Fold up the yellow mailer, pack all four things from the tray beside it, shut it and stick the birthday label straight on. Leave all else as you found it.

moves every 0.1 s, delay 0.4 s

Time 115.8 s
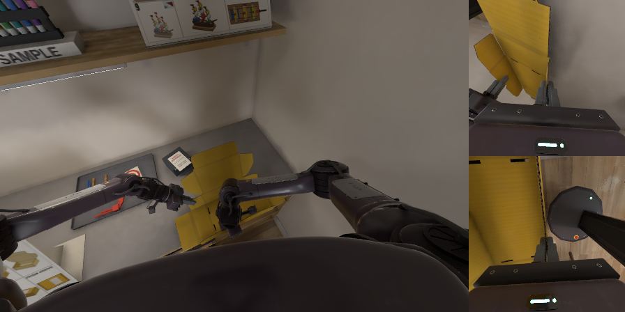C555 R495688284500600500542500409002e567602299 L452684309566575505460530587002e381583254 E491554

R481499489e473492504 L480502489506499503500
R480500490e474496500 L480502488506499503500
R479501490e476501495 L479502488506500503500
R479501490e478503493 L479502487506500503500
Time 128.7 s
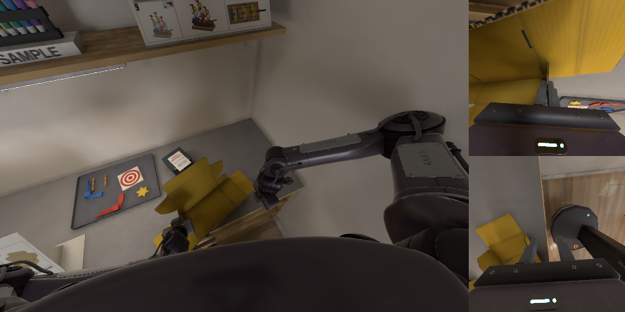C555 R529672307500600500542500409040e593566306 L440688291476582552410500457002e386600234 E491554

R476497534491494511500
R476497533491494512500
R478497529492494511500
R487498517495497507500
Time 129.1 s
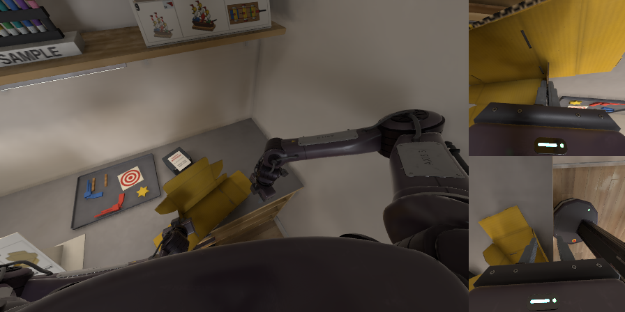C555 R522672316489599490549497413040e591565308 L440688291476582552409500458002e386600235 E491554

R496499505
hold
R501499498501500500500
hold
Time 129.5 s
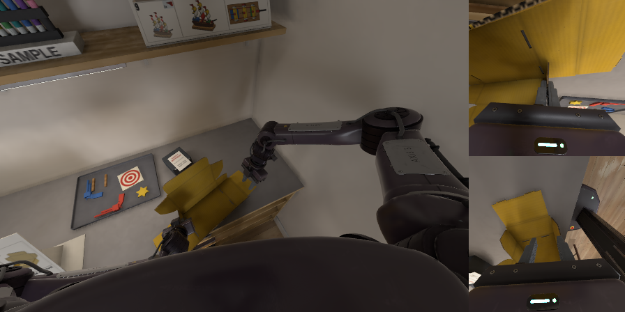C555 R513671328476594477556494417040e585567310 L440688290476582552409500458002e386600234 E491554

hold
R502500500 L502500500 B500500501
R505500499 L503500501 B500501504
R507500499500501500500 L505500502500501500500 B500501507
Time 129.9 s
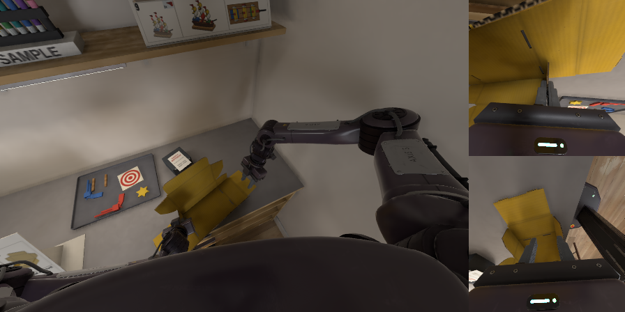C555 R513671328476594477556495417040e585567311 L440688291476582552409500458002e386600234 E491554

R509499499500502500500 L507500503500502500500 B500501509
R511499499500503500500 L509500505500502501500 B499502512
R514499498500503500500 L511500506499503500500 B499503514
R516499498500503500500e511496495 L512499506499504500500 B499503516
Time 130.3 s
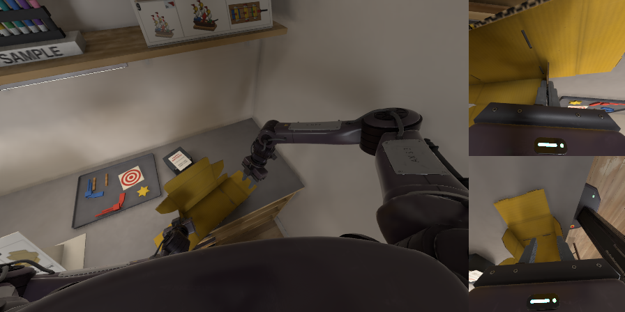C555 R515671329476594478556495417040e586567310 L441688291476582552409500458002e386601235 E491554

R516500498500504500500e511495494 L513500507500504500500 B499503518
R518500498500504500500 L514500508500504501500 B499503520
R520500496500504500500 L515500508500504501500 B500503521
R521500496500504500500 L516500508500504500500 B499504522
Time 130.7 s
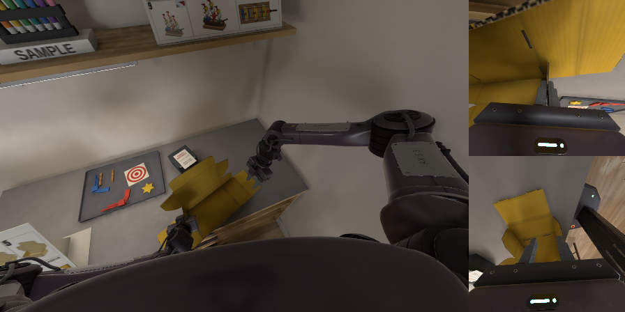C555 R520671328475594479552495415040e590566308 L445688294478582553408500462002e388602237 E491554

R521499496500505500500 L517499509500504500500 B499504522
R520499495500505500500 L516499508500505500500 B499504523
R520499495500504500500 L517499508500505500500 B499504523
R520500495500504500500 L517500507500504500500e507506509 B499504522
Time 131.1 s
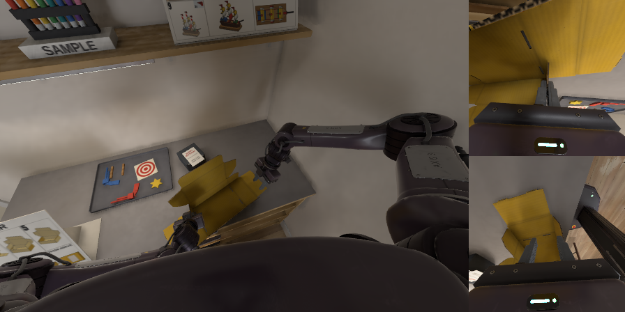C555 R529672328473594481546495411040e598565303 L452689298482582555405500468002e391605239 E491554

R520499495500504500500 L516500506500504501500 B499503521
R519499495500504500500 L515499506500504501500 B499503521
R517499495500504500500 L514499505500504500500 B499503519
R515500495500504499500 L513500504500503500500 B499503517
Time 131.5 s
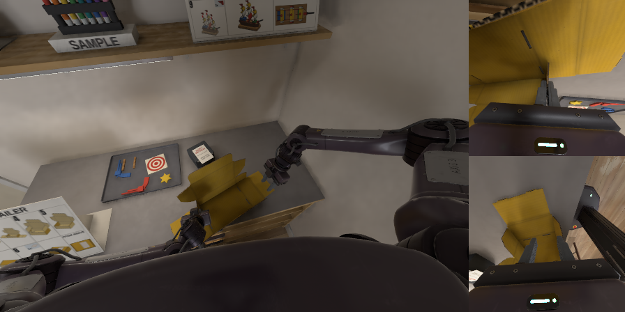C555 R537671326472594482541495409040e604564298 L459689302486582555403500474002e394607241 E491554

R513499495500503499500 L511500503500503500500 B500503516
R511499495500502500500 L510499503500503501500 B500502514
R509500496500502500500 L507499503500502501500 B500502511
R507500497500502500500 L506500502 B499501508
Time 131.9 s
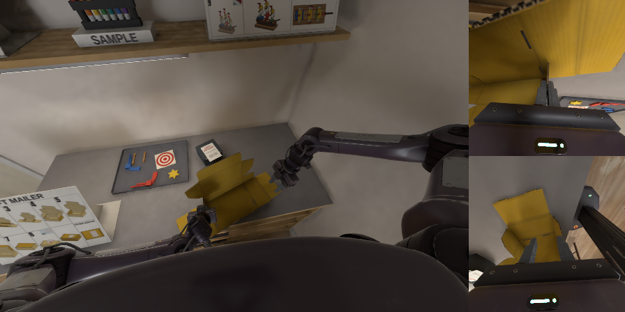C555 R546671324471594484534495406040e610563292 L466688305489582556402500481002e397609244 E491554

R505499498 L504500500500501500500 B499501505
R502499498 B500501503
hold
hold
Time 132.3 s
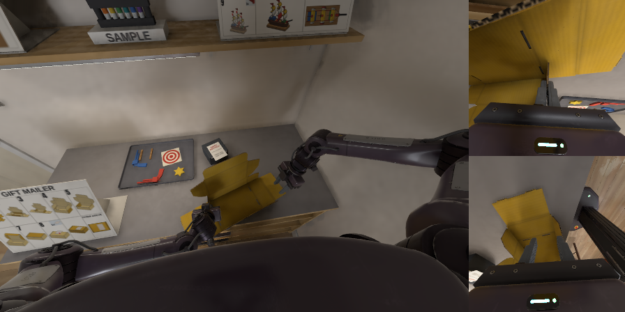C555 R550671323471594485531495405040e613562289 L470688307491582557401500484002e399610245 E491554

hold
hold
hold
R493503510499498503500 L500499499500500500500
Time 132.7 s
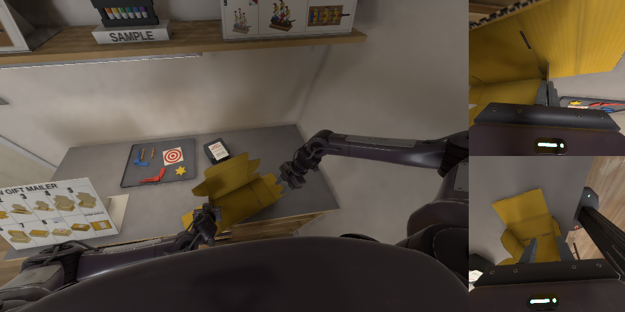C555 R551671323471594485531495405040e614562288 L470688307492582557401500485002e399611245 E491554

R486507522497496507500
R483508527497496508500 L499500499
R483508527497496508500
R483508526497496508500
R484508525497496508500
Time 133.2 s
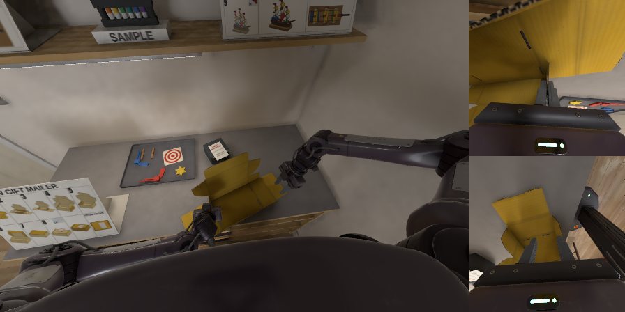C555 R549672326468593483533495406040e609564293 L470688307492582557401500485002e399611245 E491554

R485508525497496508500
R485508525497496507500
R484508526497496507500
R485507524498497507500
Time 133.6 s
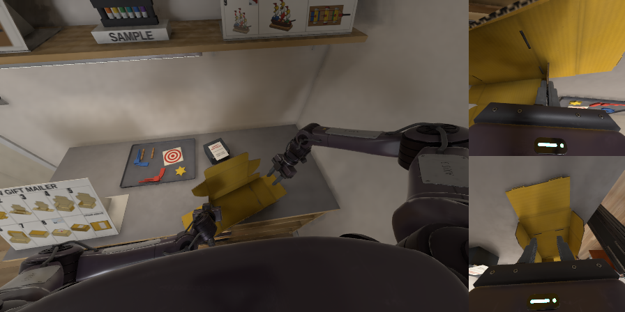C555 R542676336459588477539494408040e601568300 L470688306492582557401501485002e399610244 E491554

R491504515499498504500
R497500504
R500498499
hold
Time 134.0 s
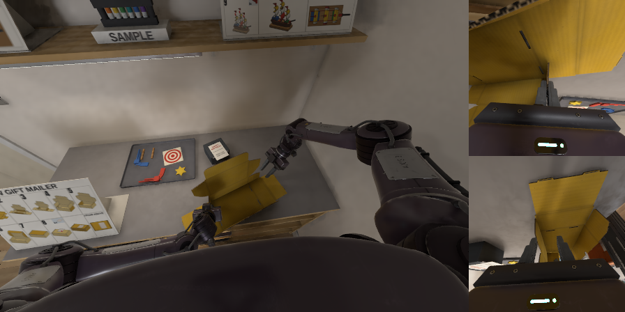C555 R536680348450581469546494411040e583575309 L470688306492582557401501485002e399610244 E491554

hold
hold
hold
R498499498
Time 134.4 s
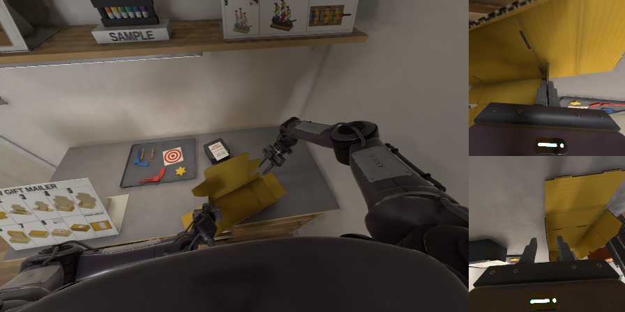C555 R534681352448579467548494412040e575577311 L470688306492582557401501485002e399610244 E491554

hold
hold
hold
R497503496
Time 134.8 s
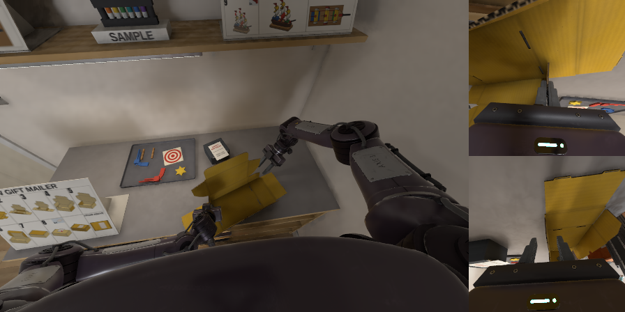C555 R534681352448579467547495412040e575577311 L470688306492582557401501485002e399610244 E491554

R494508495
R492511493
R492510493
R493508494
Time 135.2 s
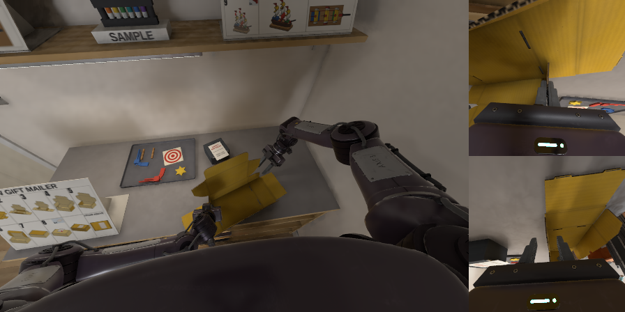C555 R533682352448579467547495412040e574578311 L470688306492582557401501485002e399610244 E491554

R495507495
R495506495
R496504496
R498502497
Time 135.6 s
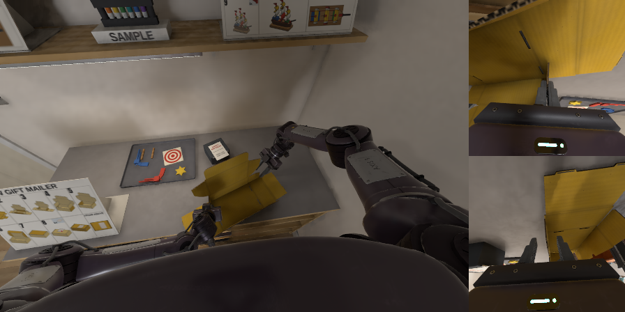C555 R530686350448579467547494412040e573580310 L470688306492582557401501485002e399610244 E491554

hold
hold
hold
R500499498
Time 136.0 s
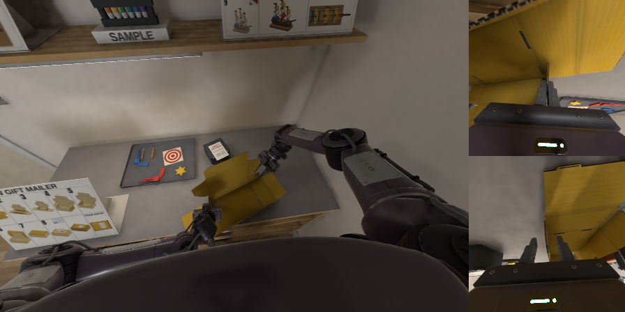C555 R528689349448579467547495412040e571583310 L470688306492582557401501485002e399610244 E491554

hold
R500499497
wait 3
R500499498500500500460
hold
hold
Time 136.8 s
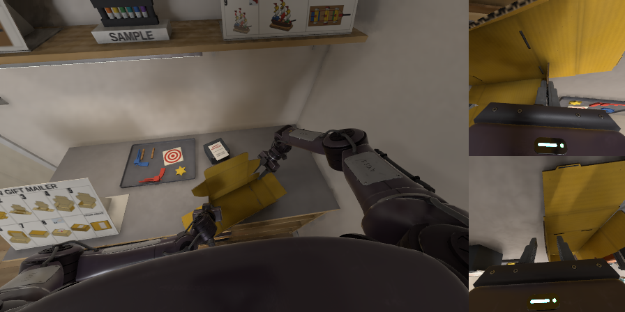C555 R528689349448579467547495412040e571583310 L470688306492582557401501485002e399610244 E491554

hold
hold
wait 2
R500499498500500500500
hold
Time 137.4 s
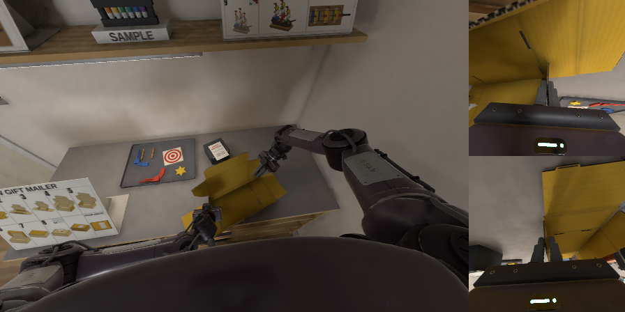C555 R528689349448579467547494412004e571583310 L470688306492582557401501485002e399610244 E491554

hold
R502499492499502500500 L501499500501496501500
R505499488499505500500 L502499500501492501500
R507499485499506500500 L503499501500490501500
R506499485499505500500 L503498501500490502500
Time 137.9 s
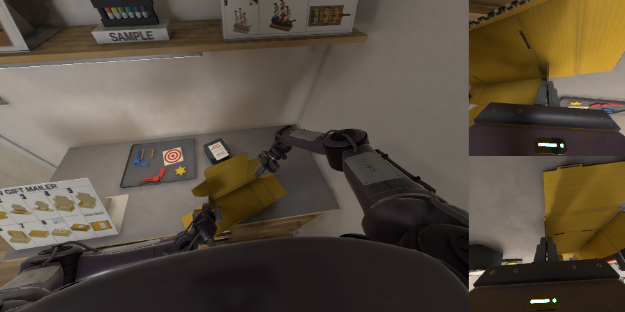C555 R528689349448579468547495412002e572583310 L470688306492582556401501485002e399610244 E491554

R505499486499505500500 L503498500501490502500
R505499486500506500500 L503499500501490501500
R505498486500506499500 L502499501501490501500
R504498486499505499500 L503499501501490501500
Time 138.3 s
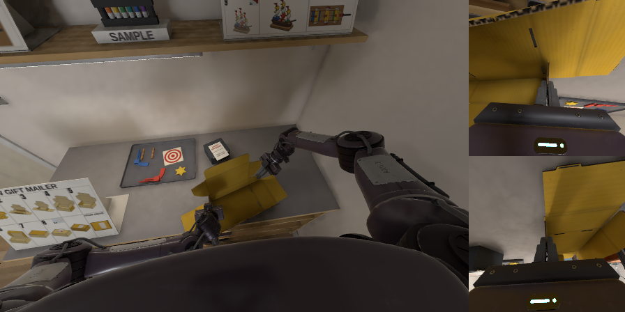C555 R530689344446579471541495409002e583582306 L471688307485582555404500474002e404613248 E491554

R504499487499505500500 L503499501501490501500
R503499486499505500500 L502500501501490501500
R503499486500505500500 L502500501501490502500
R503499486499505500500 L502500501501490502500
